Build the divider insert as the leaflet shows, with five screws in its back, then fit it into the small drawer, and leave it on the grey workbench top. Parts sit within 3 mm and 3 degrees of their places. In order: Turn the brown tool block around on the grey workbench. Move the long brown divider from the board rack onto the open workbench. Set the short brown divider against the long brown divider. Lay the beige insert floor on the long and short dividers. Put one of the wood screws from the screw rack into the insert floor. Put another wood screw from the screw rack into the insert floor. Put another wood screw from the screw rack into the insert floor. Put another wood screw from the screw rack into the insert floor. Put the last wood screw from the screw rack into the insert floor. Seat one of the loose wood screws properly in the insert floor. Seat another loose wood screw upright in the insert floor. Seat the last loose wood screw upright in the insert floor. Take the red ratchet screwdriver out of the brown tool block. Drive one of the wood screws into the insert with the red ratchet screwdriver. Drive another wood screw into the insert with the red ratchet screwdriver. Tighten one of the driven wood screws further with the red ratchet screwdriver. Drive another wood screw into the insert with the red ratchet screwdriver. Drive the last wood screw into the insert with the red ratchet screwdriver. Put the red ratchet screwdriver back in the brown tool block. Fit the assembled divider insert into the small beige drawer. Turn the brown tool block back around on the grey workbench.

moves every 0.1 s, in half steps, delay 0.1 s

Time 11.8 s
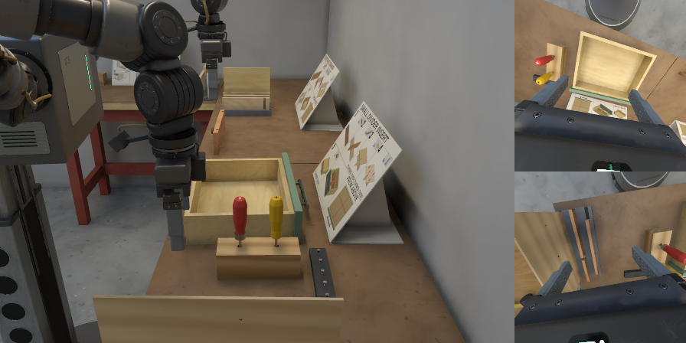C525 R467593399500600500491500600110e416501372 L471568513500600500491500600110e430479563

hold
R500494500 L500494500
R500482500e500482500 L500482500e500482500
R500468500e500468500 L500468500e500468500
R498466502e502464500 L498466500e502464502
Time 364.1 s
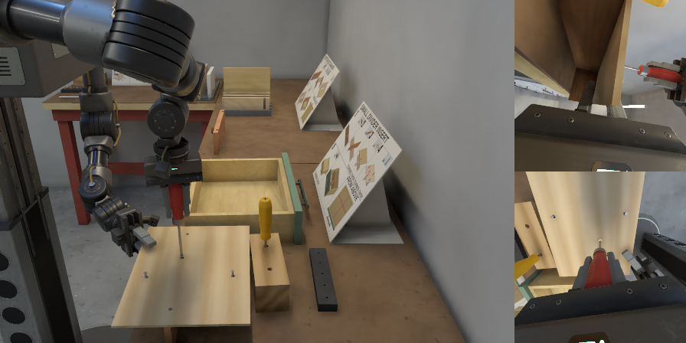C525 R456616449500600499400500500027e463520395 L439644456567500426500400500022e380604556

R502516500502632502500e493520495
R502516500502634502500e493520493
R502516500502634500500e493522491
R502516500502616500500e493520491
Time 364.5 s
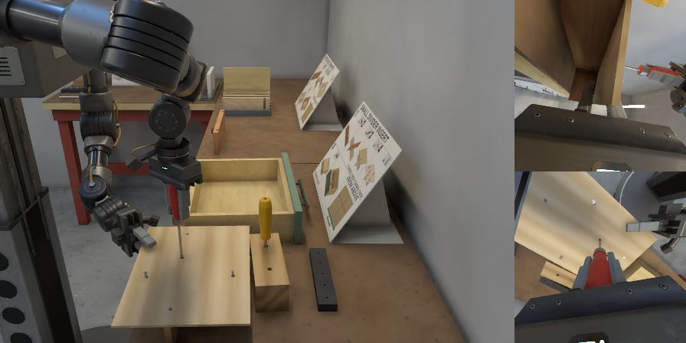C525 R456617449500600499430501571027e463521395 L439644456567500426500400500022e380604556

R502516500502532500500e495514493
R500514500502440502500e497506496
R500514500502384502500e500502498
R500514500502368502500e500502500
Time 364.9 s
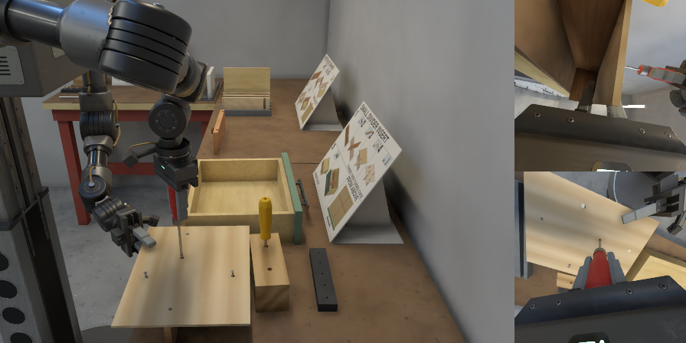C525 R456617448500600499434500575027e463522395 L438644456567500426500400500022e380604556

R500514500502368500500e501502504
R498514498502366500500e501502504
R500514498500366500500e503502506
R500514498500366500500e503500508
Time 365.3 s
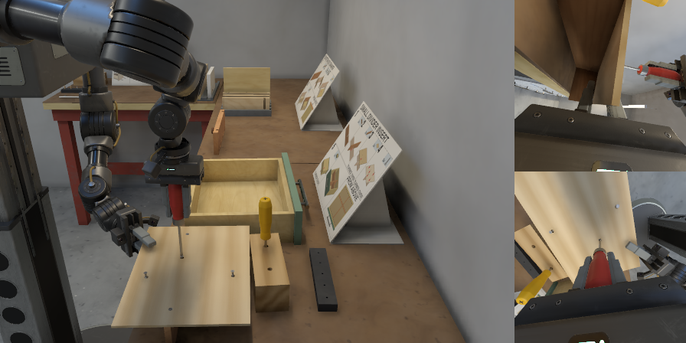C525 R456617448500600500400500496027e463520395 L438644456567500426500400500022e380604556

R500514498500366500500
R499514496500366500500
R499514496500366500500
R499514496500368500500e503498508
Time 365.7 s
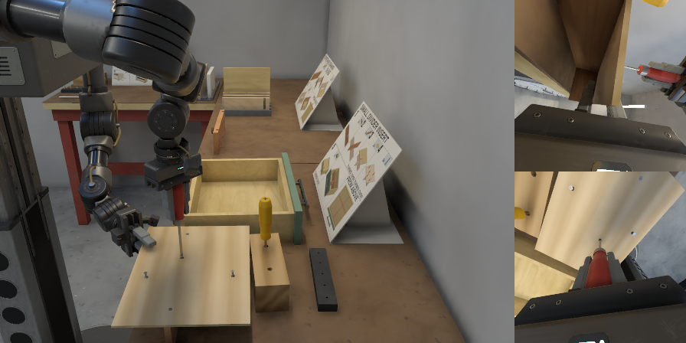C525 R456617448500600499441499419027e464519396 L438644456567500426500400500022e380604556

R499514496500366500500
R501514496498368500500
R503514495498366500500
R503514495500368500500
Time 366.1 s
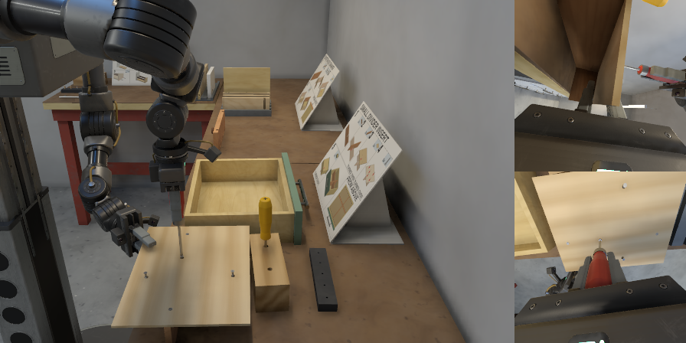C525 R456617448500600499526499403027e464517397 L438644456567500426500400500022e380604556

R503512495500366500500e502496502
R506512497500366500500e503496506
R506512497500364500500e501500506
R506512499500366498500e502498502
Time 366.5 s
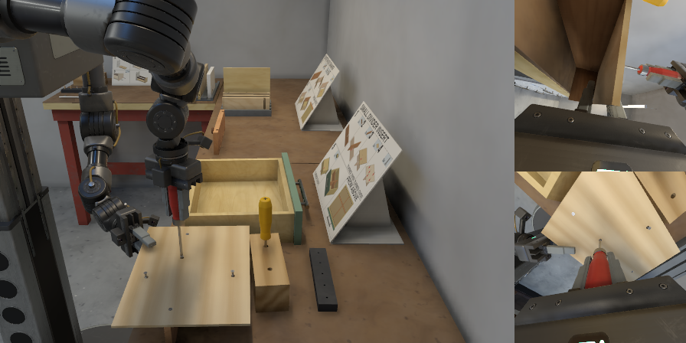C525 R456617448500600499592500460027e465515397 L438644455567500426500400500022e380604556

R504512499500368498500
R504512499500368498500
R504514501500366500500
R504514501500366500500e503502506
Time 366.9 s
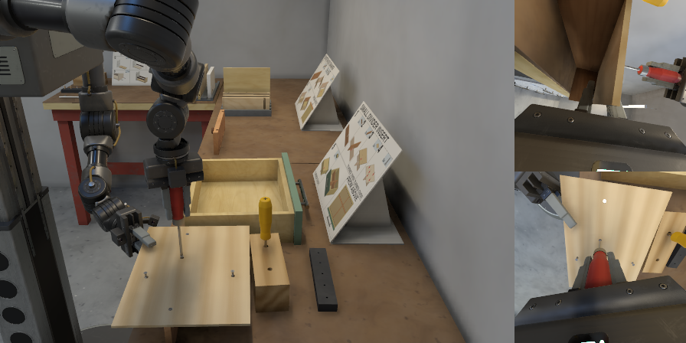C525 R456617448501600499589500546027e465514398 L438644456567500426500400500022e380604556

R504514501500366500500e505498505
R504514501502376500500e501500504
R504514501502418500500e500504502
R502514502502462500500
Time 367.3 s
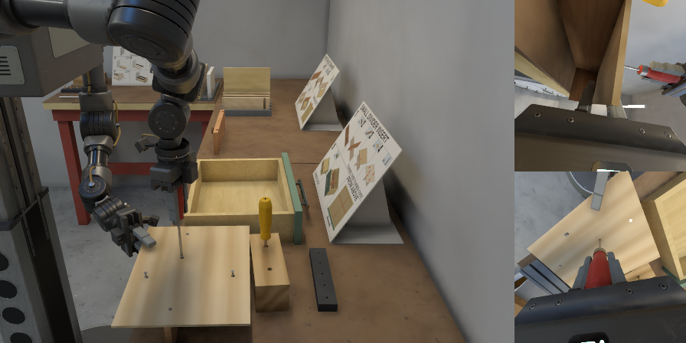C525 R456617448500600500524500597027e466512399 L438644456567500426500400500022e380604556

hold
hold
hold
R502514500502548498500
R502514500502598498500
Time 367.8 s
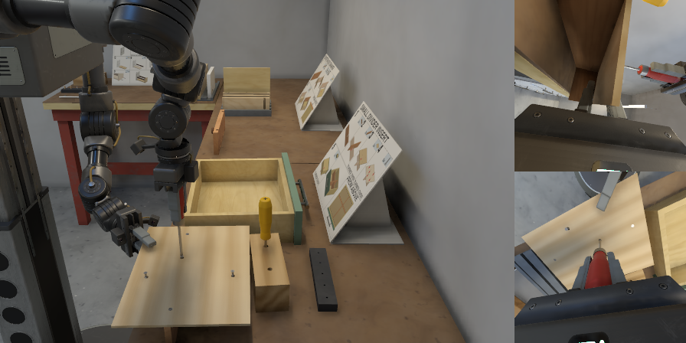C525 R456617448500600499517501599027e466511400 L439644455567500426500400500022e380604556

R502514498502624498500
R502514498502628498500e495520495
R502514498502630498500e497516492
R502516498502634498500e497516494
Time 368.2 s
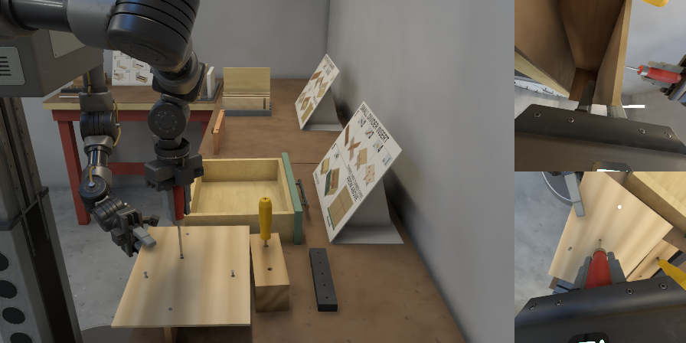C525 R456617448500600499578500562027e465513398 L439644456567500426500400500022e380604556

R502516498502634498500
R500516500502632498500
R500518500500632498500
R500518500500632498500
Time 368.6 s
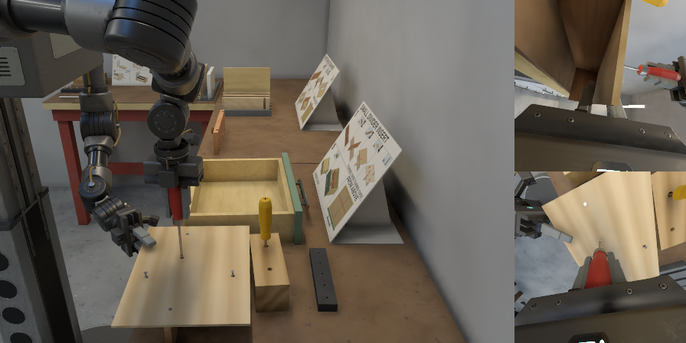C525 R456617448500600499597500477027e465515397 L438644456567500426500400500022e380605556

R500518500502632498500e497518494
R500518500502632498500
R500518500502632498500
R500518500502632500500
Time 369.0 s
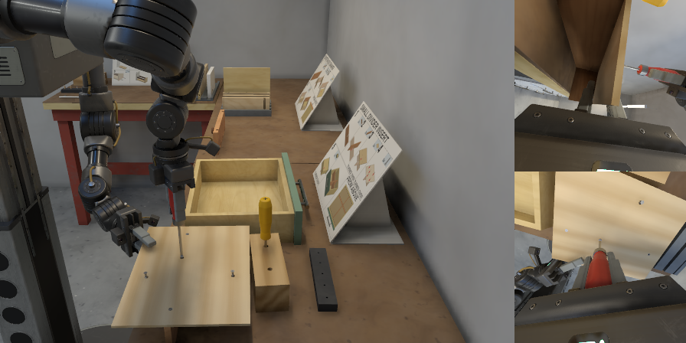C525 R456617448500600499533499405027e464517397 L438644456567500426500400500022e380604556

R502518500502632500500e495520497
R502518502500632500500
R502518500500630500500
R502518500500632500500
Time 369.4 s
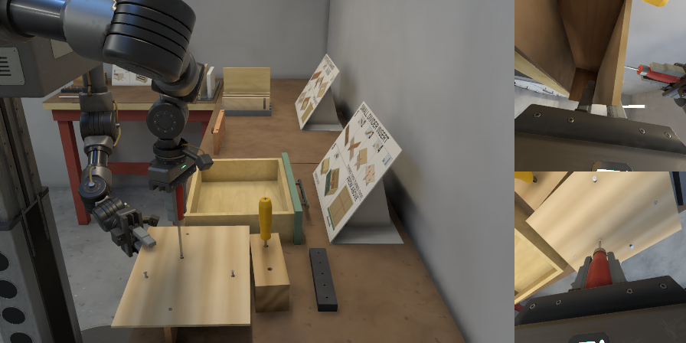C525 R456617448500600499446499416027e464519396 L438644455567500426500400500022e380604556

R502518498502632500500e493522491
R502520498502632500500e493522495
R502520498502632500500e493522495
R502520500500630500500e495524495
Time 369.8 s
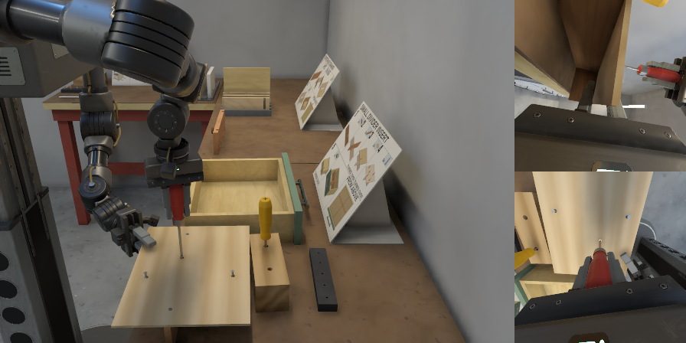C525 R456617449500600499402500478027e463520395 L438644456567500426500400500022e380604556

R502520500500632500500e495524495
R502518500502632500500e493522495
R502518498502632500500e493520491
R502518498502616500500e493520491
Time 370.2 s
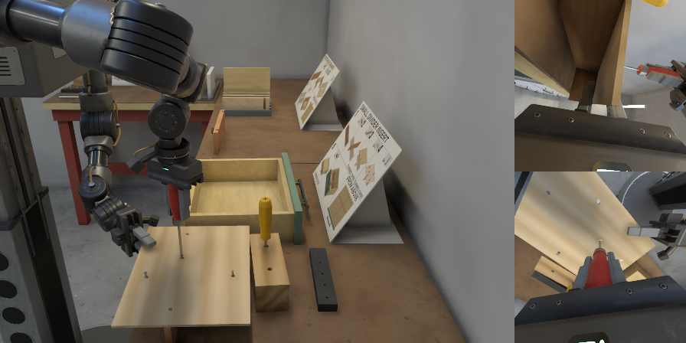C525 R456617449500600499422501562027e463522395 L438644456567500426500400500022e380604556

R502516498502532500500e495514495
R500514500502440500500e497508496
R500514500502384502500e500500502
R500514500500370502500
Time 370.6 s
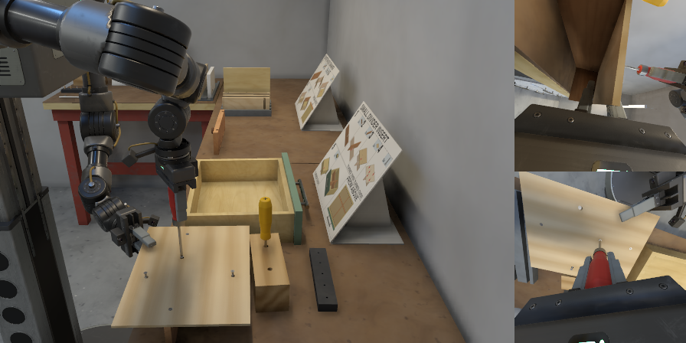C525 R456617448500600499442501582027e463523394 L438644455567500426500400500022e380604556

R498514500500366502500
R498514498500366500500
R498514498500368500500e503500504
R498514498500368500500e503500504
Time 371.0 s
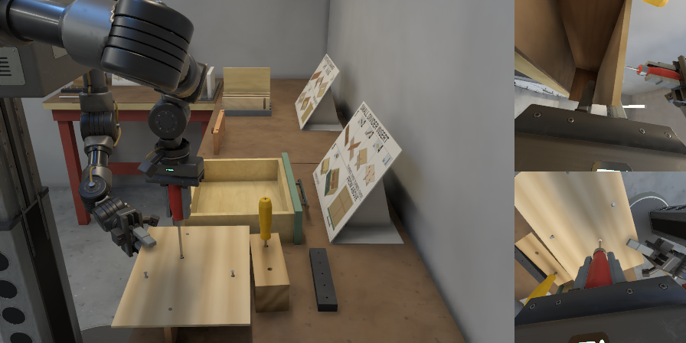C525 R456617449500600499400500506027e463521395 L439644456567500426500400500022e380604556

R498514498500366500500e503500504
R500514498500366502500e501504504
R501514496500368502500e500500502
R501514496500368502500e501500504
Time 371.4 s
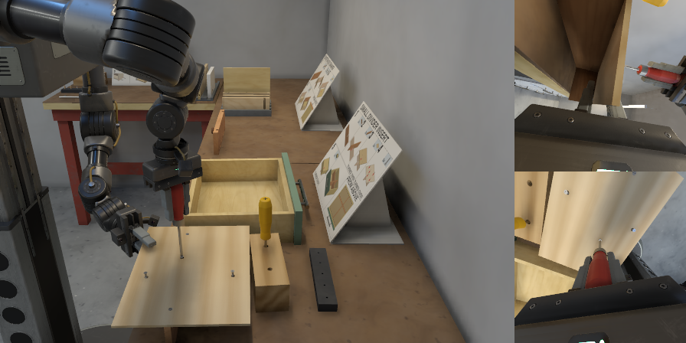C525 R456617448500600499433500426027e464519396 L438644456567500426500400500022e380604556

R501514496500366500500e501502506
R501514496500366500500e501504504
R501514496500368500500e500504502
R504516497500368500500e503500504
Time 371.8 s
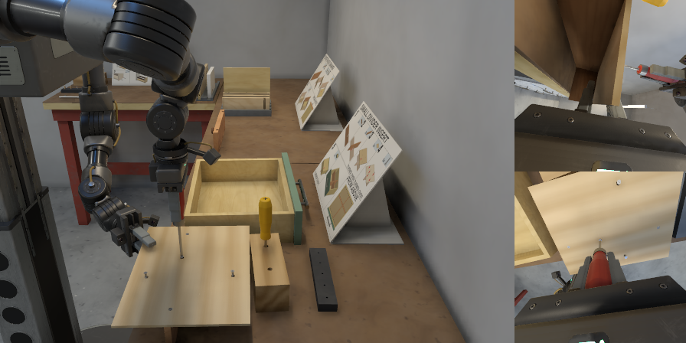C525 R456617448500600499515499401027e464518396 L438644456567500426500400500022e380604556

R504516497500368500500
R504516499500366500500
R504516499500364500500
R504514499500364500500e503500504
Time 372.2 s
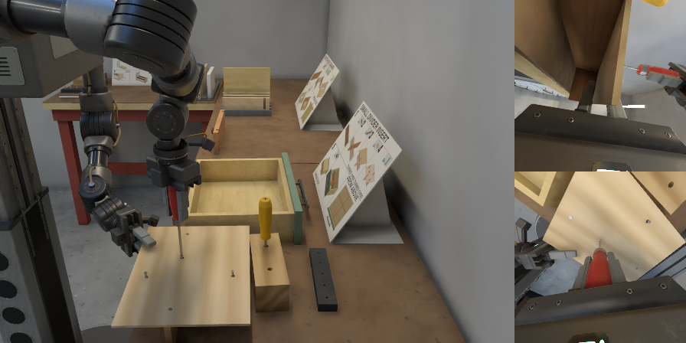C525 R456617448500600499586499449027e465516397 L438644456567500426500400500022e380604556

R504514499502366500500e500498502
R504514499502366500500e501498504
R504516501500368500500
R502518502500368500500
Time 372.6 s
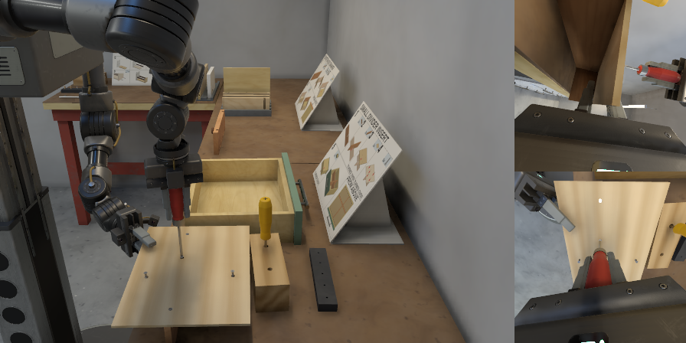C525 R456617448500600499593500536027e465514398 L438644455567500426500400500022e380604556

R502518502500368500500
R502518502502384502500e501504504
R502518500502466502500
R502518498502556500500
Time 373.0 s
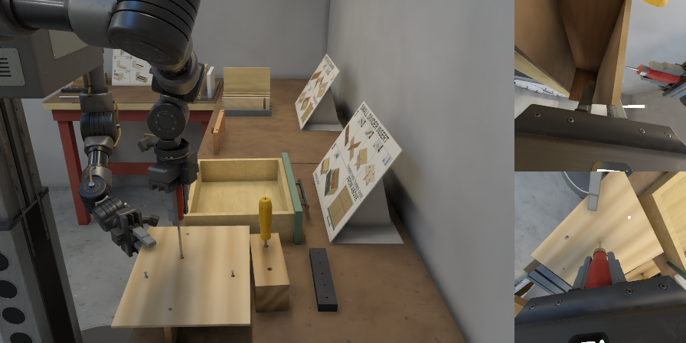C525 R456617448500600499533501594027e466512399 L438644456567500426500400500022e380605556

R500518498502612498500
R500518498502624498500e495524495
R502518498502630500500e495522493
R502518498502628500500e495522493
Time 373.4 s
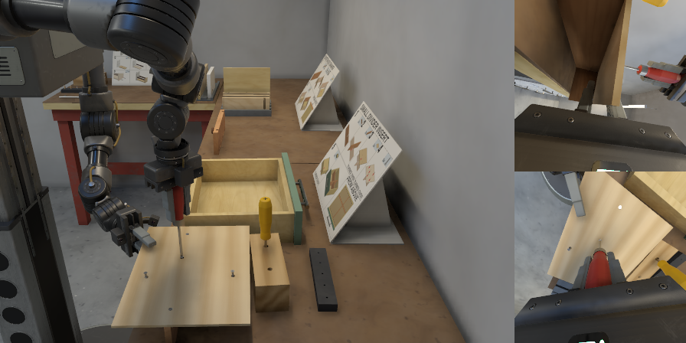C525 R456617448501600499578500563027e465514399 L438644456567500426500400500022e380604556

R500520498502628498500e497522490
R500520498502630498500
R500518498502632498500
R500518500502628500500
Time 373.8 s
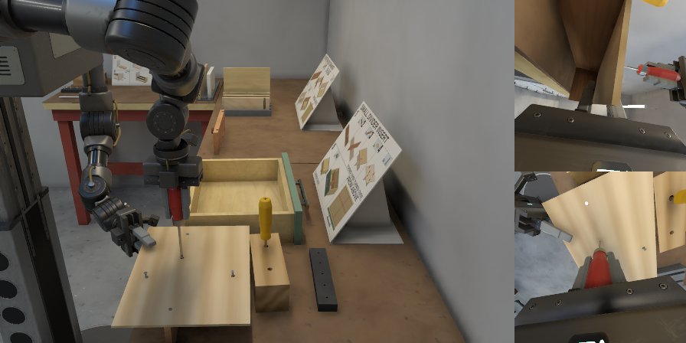C525 R456617448501600499598499481027e465515397 L438644456567500426500400500022e380604556

R500518500502628500500e496522499
R500520500500628500500e498522502
R502520500500628498500e497524496
R502520500502630498500e495524495
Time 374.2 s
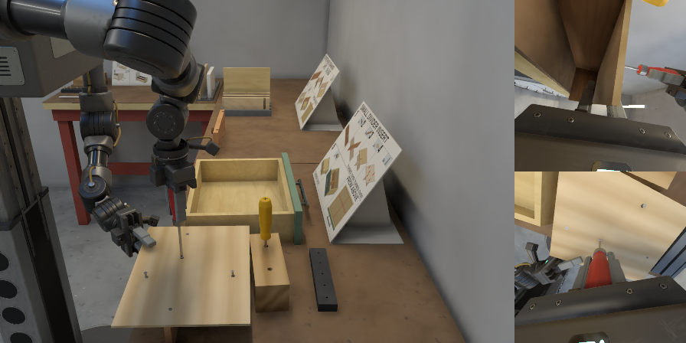C525 R456617448500600499539499408027e464518397 L438644456567500426500400500022e380604556

R502520500502630500500e496520499
R502520500502628500500
R502520500502630500500
R502520500502630500500
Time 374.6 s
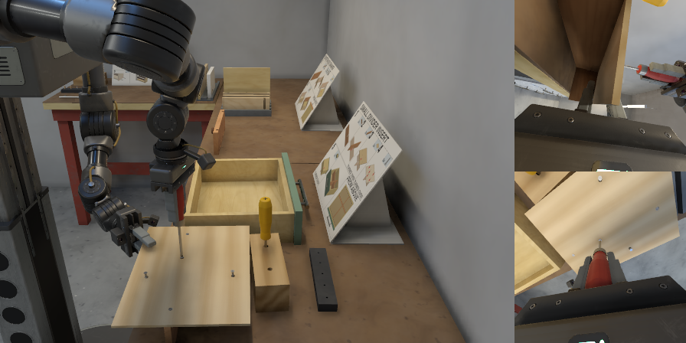C525 R456617448500600499464499407027e464519396 L438644456567500426500400500022e380604556

R502520502500630500500
R502520500500628500500e498518500
R504520499502628500500
R504520497502628500500
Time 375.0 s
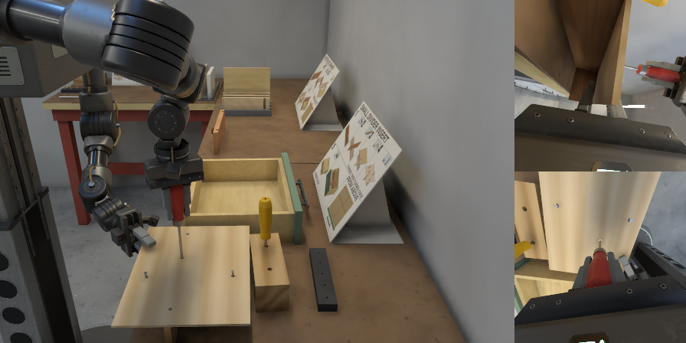C525 R456617449500600499405500468027e464521396 L438644456567500426500400500022e380604556

R502520498502630500500
R502520498502632498500e493522493
R502520498502632500500e493520495
R502520498502622500500
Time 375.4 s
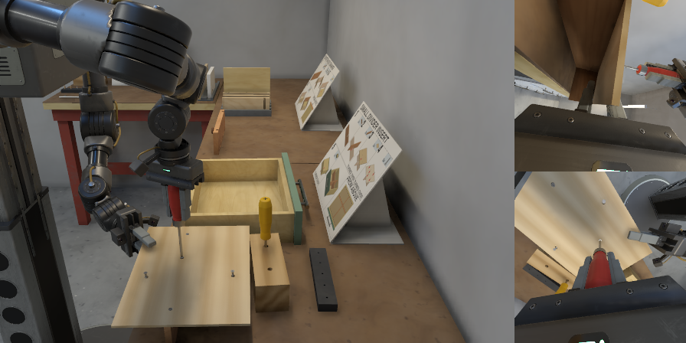C525 R456617449500600499414501552027e463523394 L438644456567500426500400500022e380604556

R502520498502580500500
R502518500502536500500
hold
hold
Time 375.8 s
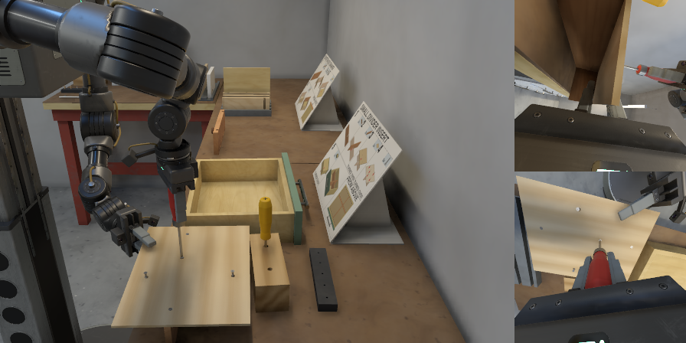C525 R456617448500600499456501590027e462524394 L438644456567500426500400500022e380604556

hold
R500516500502452500500
R500514500502404500500
R498514500502374500500e501500504
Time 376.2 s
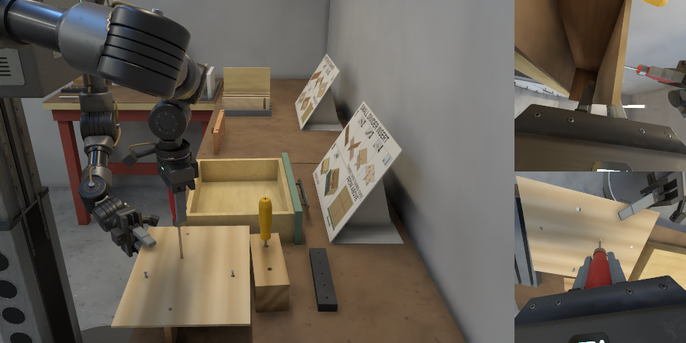C525 R456617448500600499449501586027e462524394 L438644456567500426500400500022e380604556

R500514500500372502500e503500508
R498514498500370500500e503498506
R498514498500368502500e501504506
R498514498500370500500e503500506
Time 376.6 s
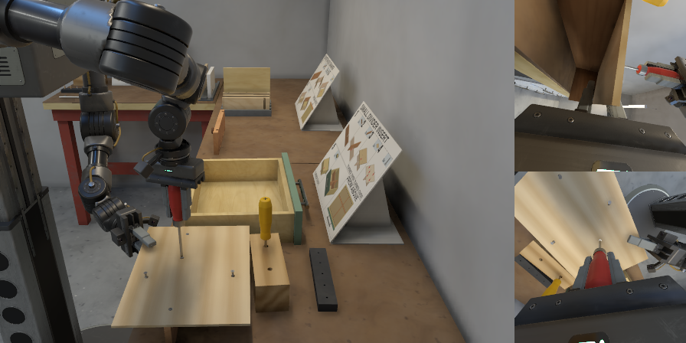C525 R456617449500600500402500518027e463522395 L439644456567500426500400500022e380604556

R500514498500370502500e503500508
R499514496500368500500e503498504
R499514496500370500500
R501514496500370500500
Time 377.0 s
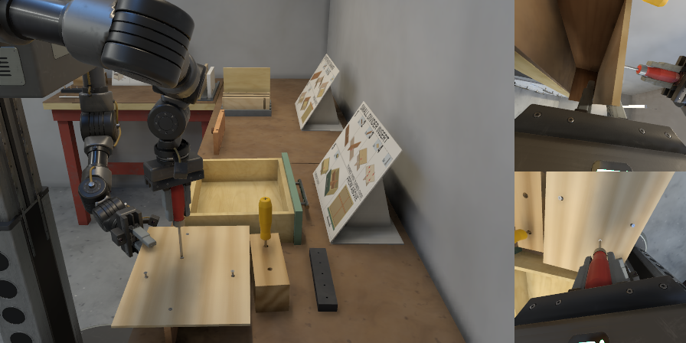C525 R456617448500600500423500436027e464520396 L438644456567500426500400500022e380604556

R502514498498370500500
R502514498498370500500e505500507
R501512496500368500500e501500508
R503512495500370500500e501498506
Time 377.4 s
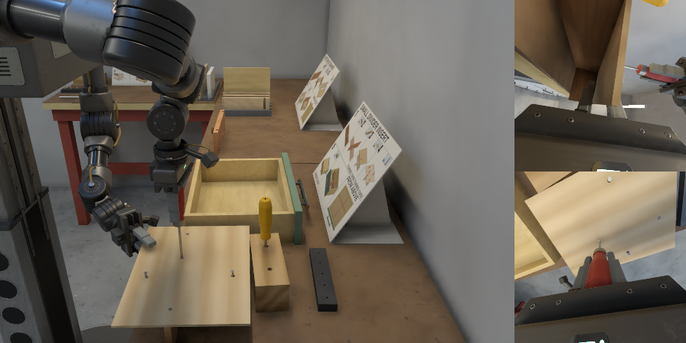C525 R456617448500600499511499401027e464518396 L438644456567500426500400500022e380604556

R503512495500370500500e501500504
R504512497500372500500e503498504
R504512497500370500500e502498502
R504514497500370500500e501504504
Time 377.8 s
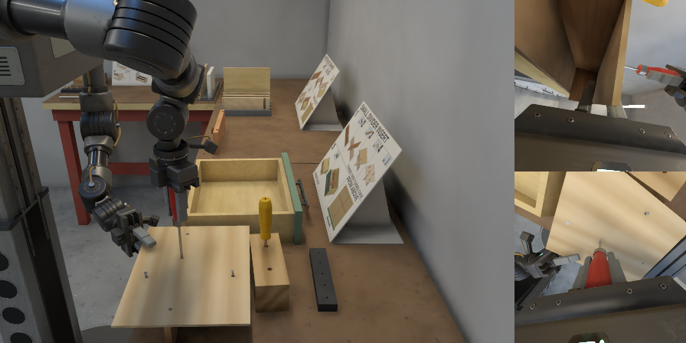C525 R456617448500600499583500444027e465516397 L438644455567500426500400500022e380604556

R504516499500370498500e503502506
R504516499500370500500
R504518499500384500500
R502518500500466500500
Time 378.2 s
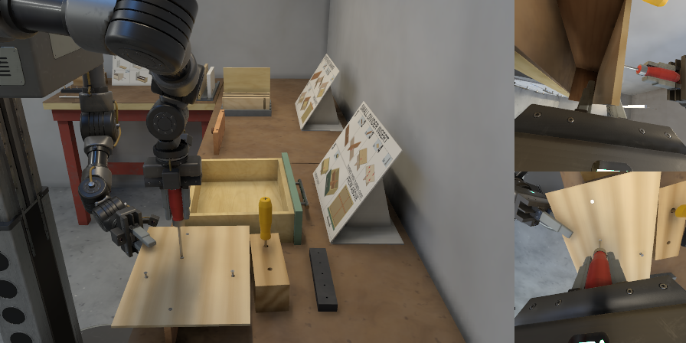C525 R456617448501600499598500518027e465515398 L438644456567500426500400500022e380604556

R500518498502554498500
R500518498502608498500
R500518498502620500500e496520499
R500518498502624500500e497516496
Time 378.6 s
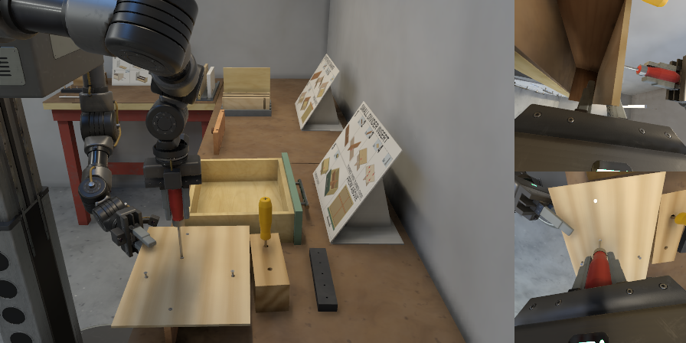C525 R456617448501600499600499505027e465516397 L438644456567500426500400500022e380604556

R500518500502624500500
R500518500500626500500
R500518498500626500500
R500518498502626498500
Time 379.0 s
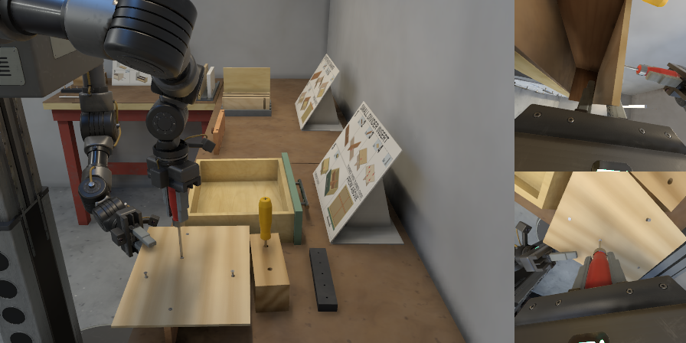C525 R456617448500600499570499429027e465517397 L438644456567500426500400500022e380604556

R500518500502624498500e496522499
R502518500500624500500e500514502
R502518500500624500500
R502518500500626500500
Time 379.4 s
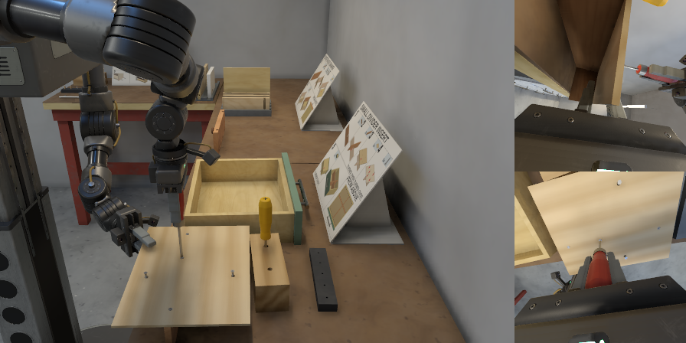C525 R456617448501600499495499400027e464519397 L438644455567500426500400500022e380604556

R502518500502618500500
R502518498502580500500
hold
hold
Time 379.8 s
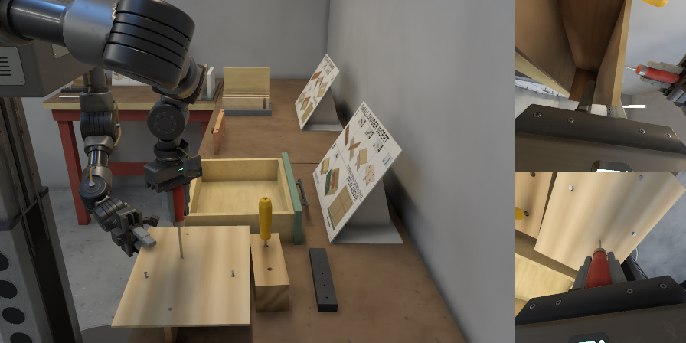C525 R456618448500600499429500429027e463521396 L438644456567500426500400500022e380604556

hold
L504502499500500500478
hold
hold
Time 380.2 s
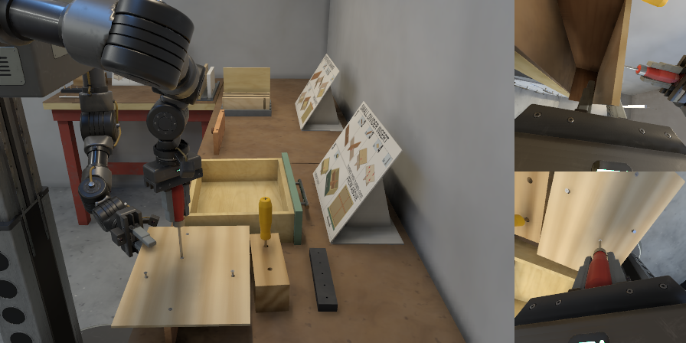C525 R456618448500600499427500432027e463521395 L439644456567500426500400500022e381604556

L502500498
hold
hold
hold
